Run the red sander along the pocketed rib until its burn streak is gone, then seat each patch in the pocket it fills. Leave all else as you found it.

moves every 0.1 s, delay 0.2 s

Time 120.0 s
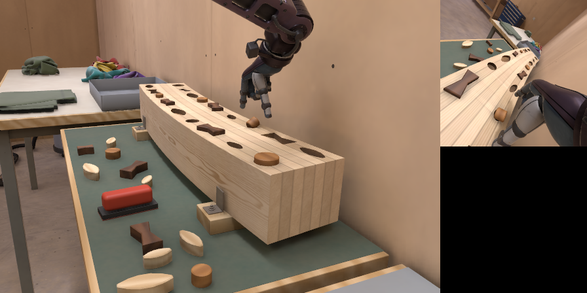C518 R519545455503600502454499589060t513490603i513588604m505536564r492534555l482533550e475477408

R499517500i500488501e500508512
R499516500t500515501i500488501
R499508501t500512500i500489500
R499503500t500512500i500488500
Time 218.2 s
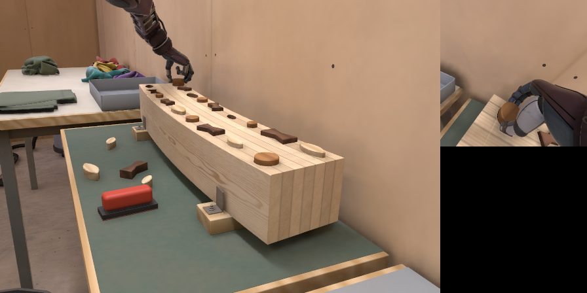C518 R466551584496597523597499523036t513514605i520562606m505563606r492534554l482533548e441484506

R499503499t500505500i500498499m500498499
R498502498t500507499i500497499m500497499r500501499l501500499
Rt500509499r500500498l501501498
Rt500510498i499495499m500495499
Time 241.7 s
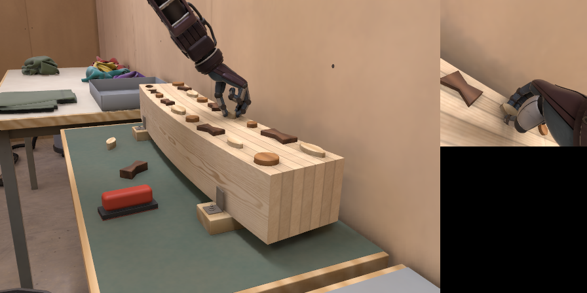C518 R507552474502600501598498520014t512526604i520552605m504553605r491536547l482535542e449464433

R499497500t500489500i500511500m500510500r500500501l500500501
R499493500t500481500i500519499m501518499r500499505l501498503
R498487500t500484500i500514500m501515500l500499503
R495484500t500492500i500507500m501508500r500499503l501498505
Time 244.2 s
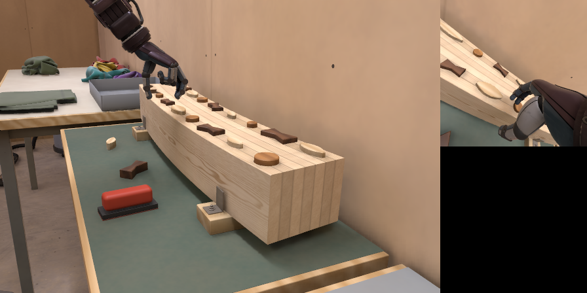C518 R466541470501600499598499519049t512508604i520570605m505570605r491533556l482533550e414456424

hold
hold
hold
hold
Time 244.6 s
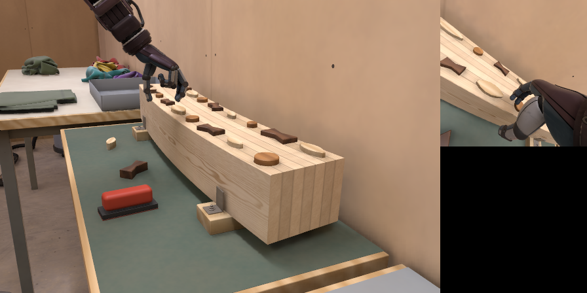C518 R468543470500600499598500519049t512508604i520570605m505570605r491533556l482533550e414456424

hold
hold
hold
hold
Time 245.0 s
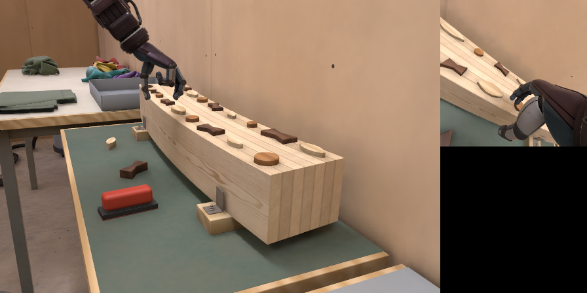C518 R468542470500600499598500519049t512508604i520570605m505570605r491533556l482533550e414456424

R490499503500501500500
R480502505500504500500
R473514507500509500500
R471528508500514500500
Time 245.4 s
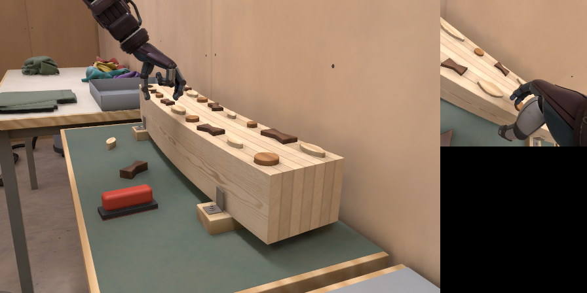C518 R465542471500600499598500518049t512508604i520570605m505570605r491533556l482533550e414455424

R472537508500518500500
R476542508500519500500
R480545507499519500500
R484545505499519500500
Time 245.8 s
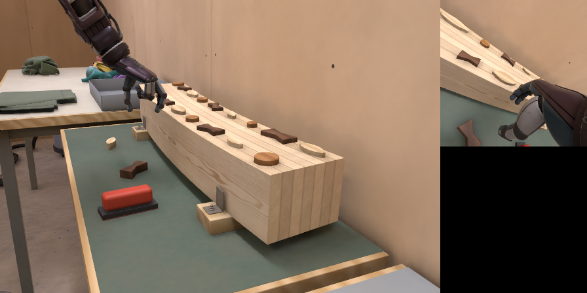C518 R453556474500600499600500493049t512508604i520570605m505570605r491533556l482533550e417465430

R488542503500517500500
R492538501500515500500
R495530501500510500500
R497522501500506500500
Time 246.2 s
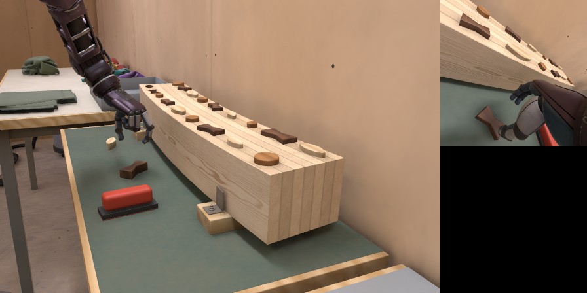C518 R448572476500600499596500471049t512508604i520570605m505570605r491533556l482533550e419480441

R499512501
R500505501
hold
hold
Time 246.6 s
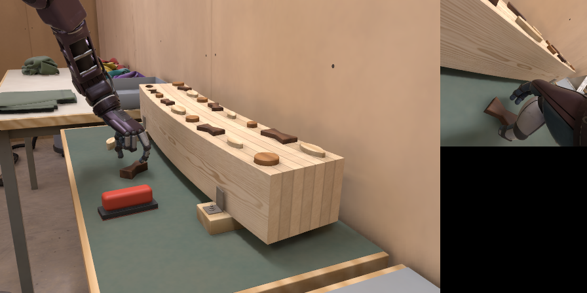C518 R447581476500600499593500464049t512508604i520570605m505570605r491533556l482533550e418485444

hold
R500509500500501499500t500512500i500488500m500488500
R501518499t500513500
R500516499t500512500i500488500m500488500
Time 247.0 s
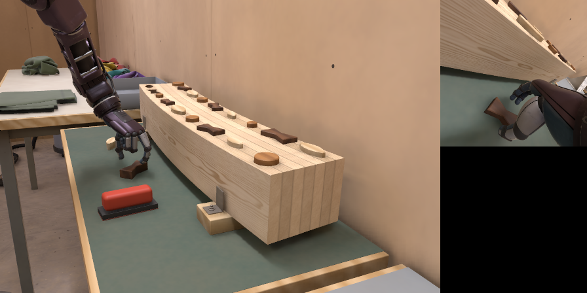C518 R447582476500600499593500463046t512510604i520568606m505568605r491533556l482533550e418486444

R500508500t500510500i500491500m500489500
Rt500509500m500495500
Rt500503500i500494500m500495500
Rt500498500i500498500m500499500
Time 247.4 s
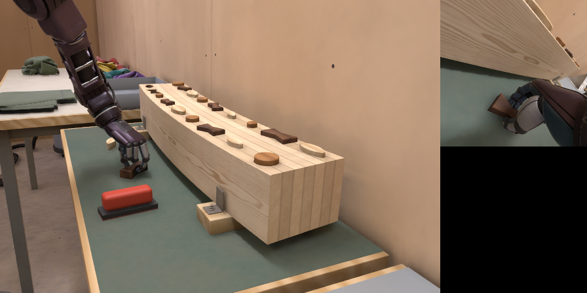C518 R448587476500600499593500463017t512524605i520554606m505554605r491533556l482533550e417489446

R499498500t501509497i499493498m500493498r500501499l500500499
R499494500t503523491i498489496m500489495r500500498l500500498
R499488500t504531485i497485493m499486492r500500497
R499479501t504530486i497486494l501500498e505484494
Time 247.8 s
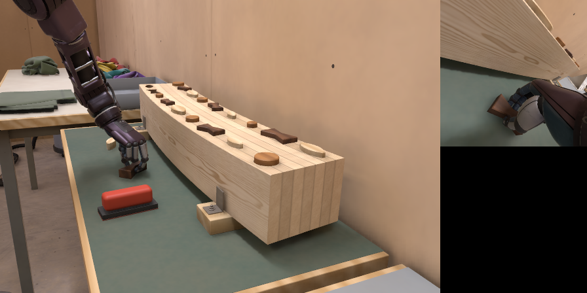C518 R448586476500600499593499463014t512525604i520551605m505551605r492534555l482533549e417489446

R499473501i497484494m499485493r500500498l501500498e506480492
R498481500r500500498
Rt503528487i499483493r500500498l500500498
R499499500i499483493r500500498l500500498
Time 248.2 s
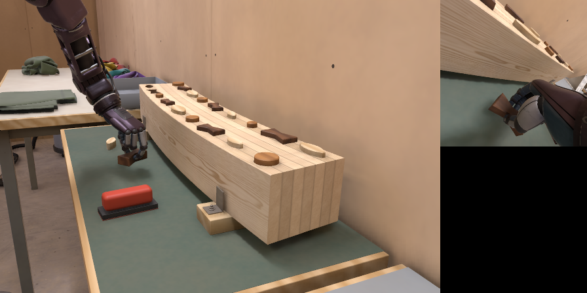C518 R447577476501600499593499463012t513527604i518552606m504551605r492533552l483533547e419482443

Rt502526489i499485494m500487494r500500498
R500497501t502522491i498487495m500489494r500500498l500500498
R499487502t501521492i499488496m501489495r500501498l500501498
R499476504500498500500t501519493i499489496m501490495
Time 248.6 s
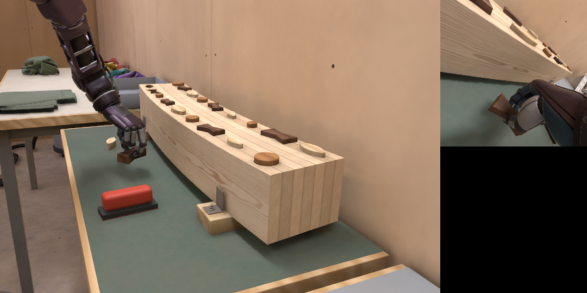C518 R447577476500600499593500463012t513526604i519552605m504551605r492533550l482533545e419482443

R499465510500494500500m500491496r500501499
R500459517500491500500t501518494i499490497m499491496r500501499l500501499
R500457525500489500500i499491497
R500458533500487500500t501520493i499490497
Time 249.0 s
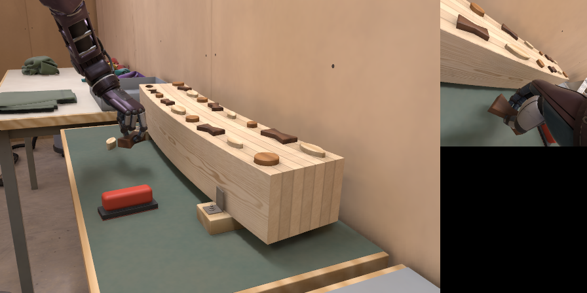C518 R448564480500600499595499470013t512526604i520551605m505551605r492534548l482534543e419475439

R500463539500487500500r500501499
R500468542500488500500
R500471546500488500500
R500473549500487500500t503519493i498491497r499501500
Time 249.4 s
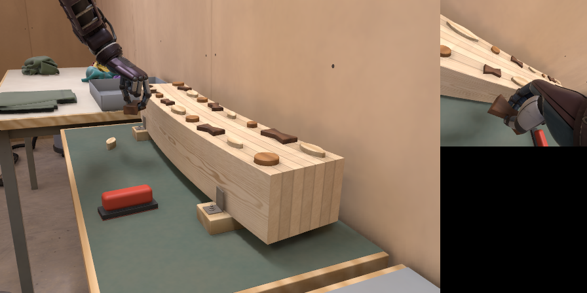C518 R449547497501600499599499489013t511525604i520551606m505551605r492535547l482535542e421471440

R499477550500487500500
R498480551500487500500e505505529
R499485552500488500500e504506533
R500489553500488500500e503506537
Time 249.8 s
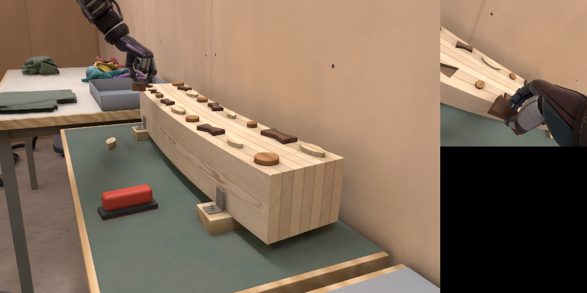C518 R449538518500600499600500508013t511526604i520551606m505551605r491536547l482535542e423474450

R500494555500487500500
R500498554500487499500
R500505553501487499500t504520493
R500511547501488500500
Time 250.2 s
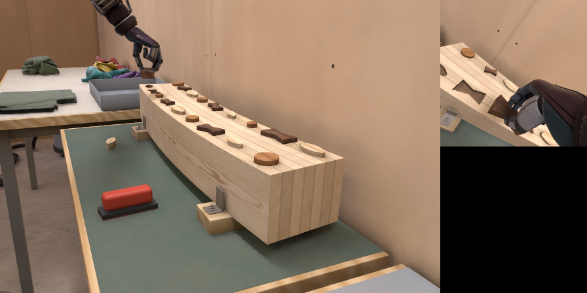C518 R450536538500600499597500524013t511526604i520551606m505551605r491536547l482535542e423477467

R499519536501489500500
R498524523501491499500
R498524511500494499500
R498520504
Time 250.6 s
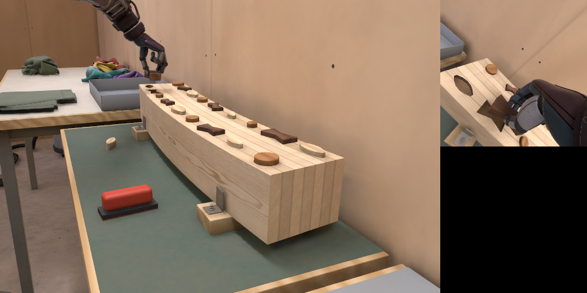C518 R451543554500600499592500539013t512526604i520551606m505551605r491536547l482535542e420482480

R499512500501499500500
R499506499
hold
hold
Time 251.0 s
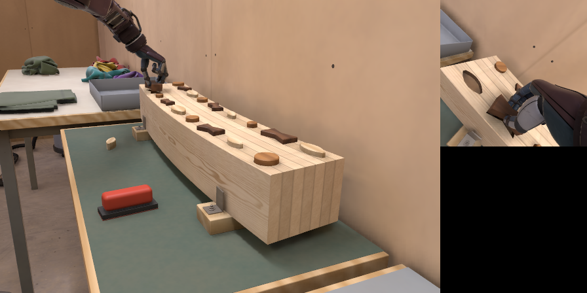C518 R451549555500600499591500542013t512526604i520551606m505551605r491536547l482535542e419485482

hold
hold
R498499499
R498498498
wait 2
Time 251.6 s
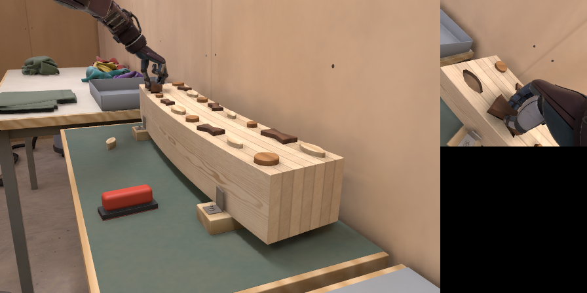C518 R451549555500600499591500542013t512526604i520551606m505551605r491536547l482535542e419485481

Rt504519493
hold
hold
R498499499500502498500
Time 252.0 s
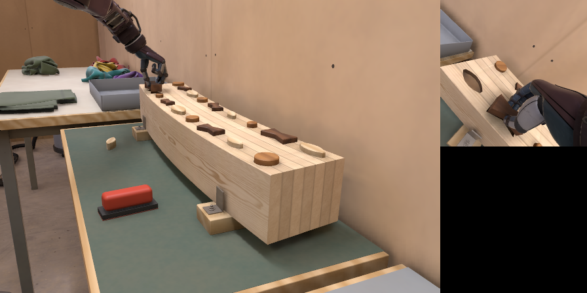C518 R451549554500600499591500542013t512525604i520551606m505551605r491536547l482535542e419485481

R498499499501504497500
R498499499501505496500e500499502
R498499499500505497500
R499501499500503498500
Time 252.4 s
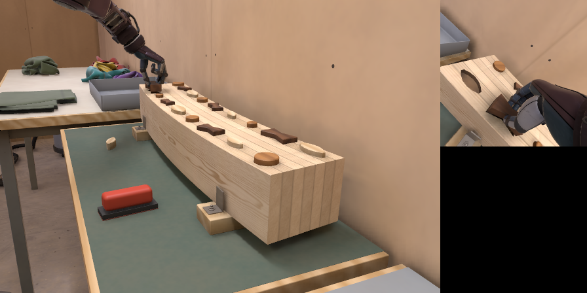C518 R450549554504600500593497537013t512526604i520551606m505551605r491536547l482535542e419485482

R499504499
R499505499
R498505500
R499505500
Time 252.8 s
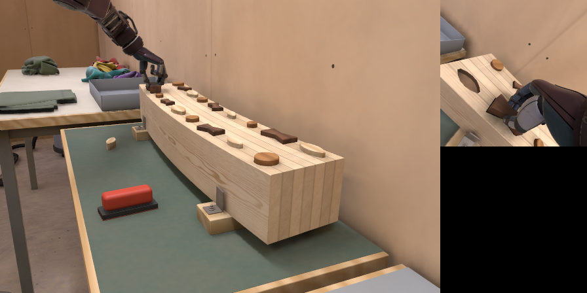C518 R450550554505600500594495535013t512526604i520551606m505551605r491536547l482535542e418486482

R499507499
hold
R499502499t503520493i499489496
hold
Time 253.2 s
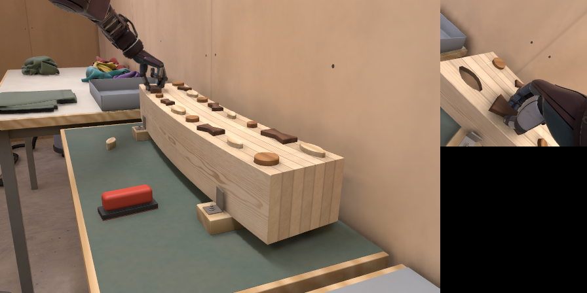C518 R450552554505600500594495535013t512526604i520551606m505551605r491536547l482535542e418487483

hold
Rt501510497i499495498m500495498
R499500499t499500500i499500500m500499500
Rt500498500i499502500m500502500
R499498499t500496500i499504500m500504500
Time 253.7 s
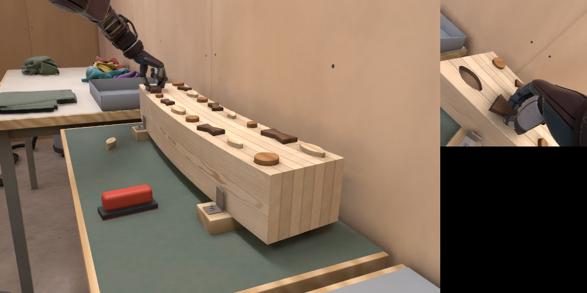C518 R450552554505600500594495535014t513525604i521552606m505552605r491536547l482535542e418487483

R498495499t500490500i500512499m500511499r500500501l500500501
R498490498t500477500i500522499m500522499r500500503l500499502
R494482495t500483500i500517500m500518500r500499503l501498505
R488476490500502500500t500490500i500510500m500511500r500498506l500499503
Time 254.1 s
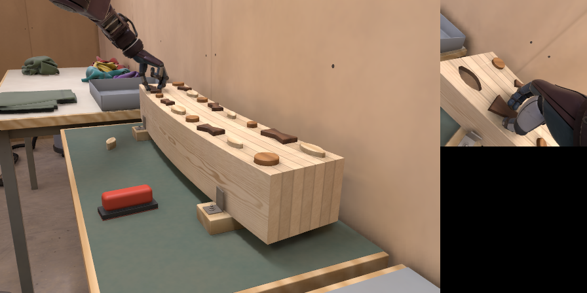C518 R450550554505600500594495535035t512515604i520563605m505563605r491536548l481535543e418486482

R477479481500505500500m500502500
R468489471500507501500r500500503l500500501
R463503466500509502500r500500502l500500502e504497478
R463517465500509502500e503495486
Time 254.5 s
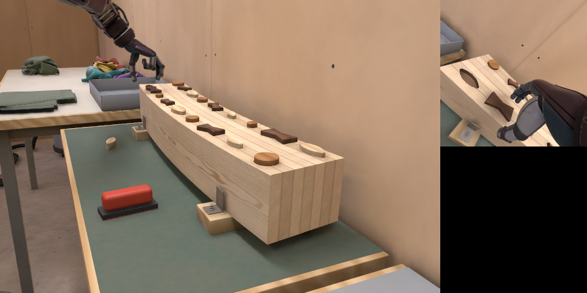C518 R442543546505600500596495529055t512505604i520573605m505573605r491534554l481534546e421483474

R465529468500509502500e502496495
R469538471499510502500r500500501l501500501e500499504
R475546476499510502500l501500501e497505512
R481549482499510502500e493514514
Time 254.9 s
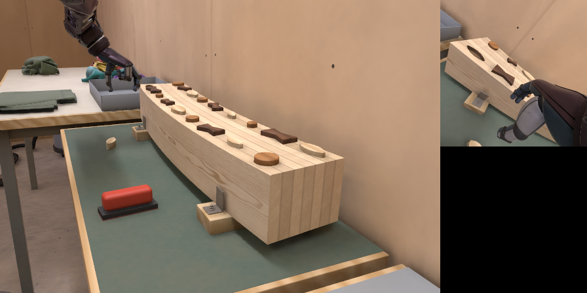C518 R428554533503600500599497516055t512505604i520573605m505573605r491534555l481533548e422482471

R487547488499509501500l500500501e489523512
R491542493500507501500e488524510
R494535496500505501500e489520509
R497526498
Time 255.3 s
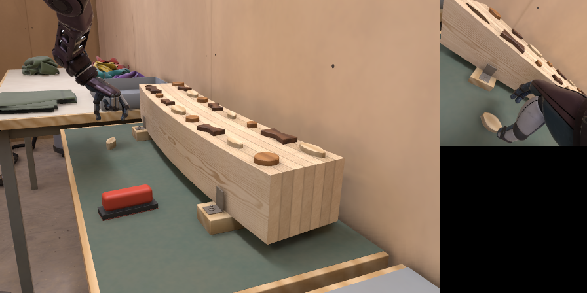C518 R422573527501600499600499503055t512505604i520573605m505573605r491534556l482533549e418490477

R498514499500501500500
R499506500
R499501501
hold
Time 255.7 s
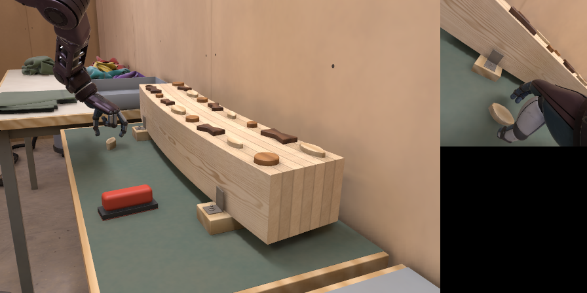C518 R421581527500600499600500501055t512505604i520573605m505573605r491534556l482533550e415494479

hold
hold
R499508501500501500500t500512500i500489500m500488500l501499501
R500516501
R500515501t500512500i500489500m500488500
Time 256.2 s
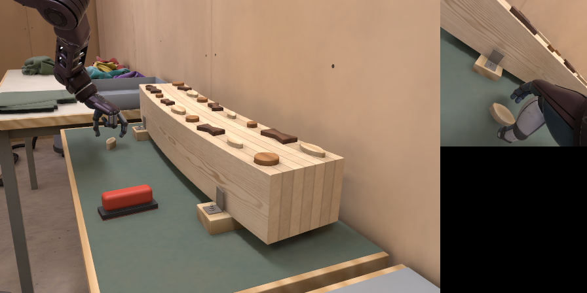C518 R421581527500600499600500501055t512505604i520573605m505573605r491534556l482533550e415495479

R500508500t500510500i500488500m500489500
Rt500509500i500494500m500495500
R499500500t500503500i500494500m500495500
Rm500499500
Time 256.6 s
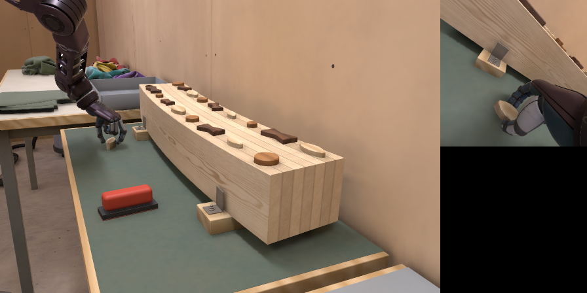C518 R421586528500600499600500500026t512520605i520558606m505558605r491534556l482532550e413498480

R499499500t501511497i499492498m500493498r500500499l500501499
R499494500t503524492i498487496m499489495r500500497l500500498
R499487499t504532486i498484494m499485493
R499478500t504530488m499487494l501500498
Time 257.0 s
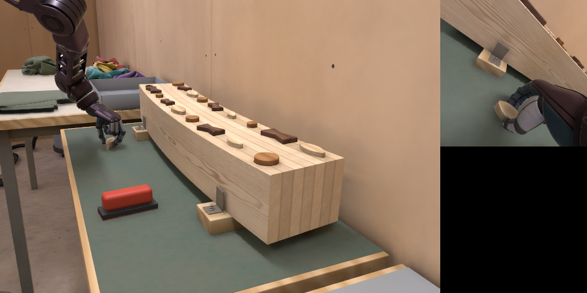C518 R421586528500600499600500500020t512522604i520555605m505555605r491534555l482533550e413497480

R500473500i498484494m500486494r500500498l501500498e510484495
R500481500t503528489r500500498
Rt503525490i497486495m500488495r500500498l500500498
Rt502521492i498488496m499490496r500500498l500500498
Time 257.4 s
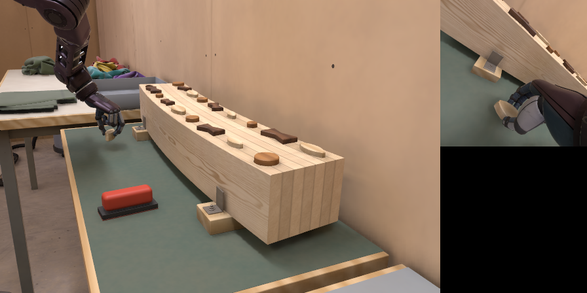C518 R421577528500600499600500500019t513523604i521554605m505555605r491534552l483533547e416492478

Rt502518494i498490497m499491497r500500498
Rt502516495i498491497m499492497r500500498l500501498
Rt502515496i498492498m499493498r500501498
Rr500501498
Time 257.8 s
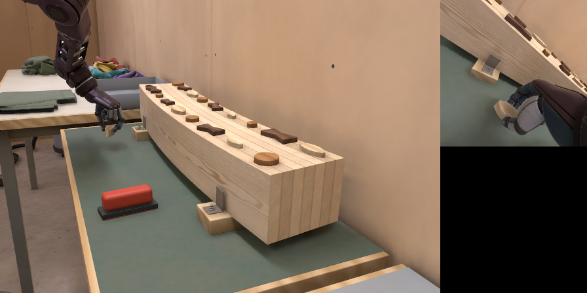C518 R421577528500600499600500500020t512522604i521554605m506555605r492534550l482533545e416492478

Rt502517495i499491497m500492497l500501499
Rt502519494i499490497m500491497r500501499l500501499
Rm500492497r500501499
hold
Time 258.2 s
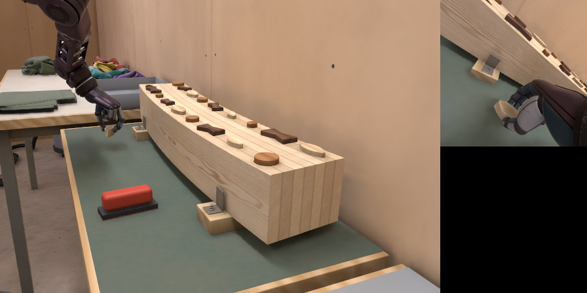C518 R421577528500600499600500500020t513522604i520555605m505555605r492535548l482534544e416492478

Rr500501499
R500493502
R500481504
R502470510500499499500e509478505
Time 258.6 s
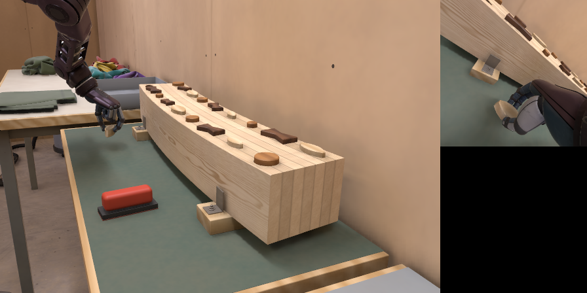C518 R422576528500600499600500500020t513522604i520554605m505555605r492536547l482535543e417492478

R506463518500497500500t501518495e511466514
R511460528500495500500e509460522
R514461535499495500500e504462526
R515463539499495500500e500469525
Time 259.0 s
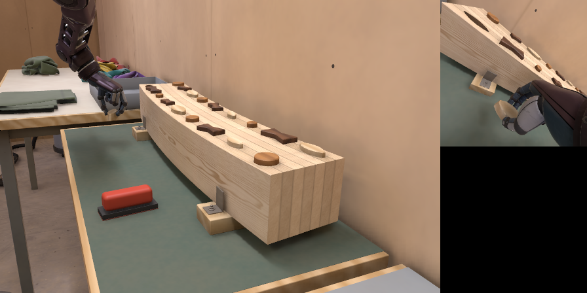C518 R425560537500600500600500505020t512522604i520554605m505555605r492536547l482535543e420480483

R515465541500495500500e497479522
R516469542500495500500t502517495i498491498e495485520
R517472544500495500500e492489523
R518478546500494500500e488494528
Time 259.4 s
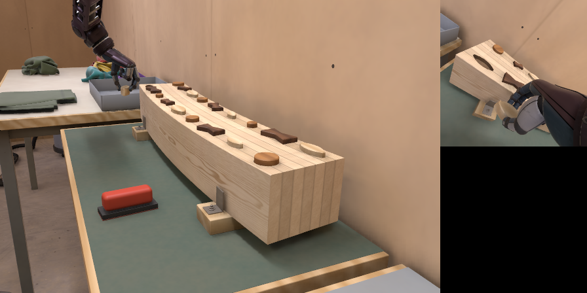C518 R432548552500600499599500511020t512522604i520554605m505555605r492536547l482535543e420470493

R519483548500494499500t502516495m500493497e483499532
R517494543501495499500t502514496i499492497e481509530
R513506536501496499500m500494498
R508515523t501513497i499493498
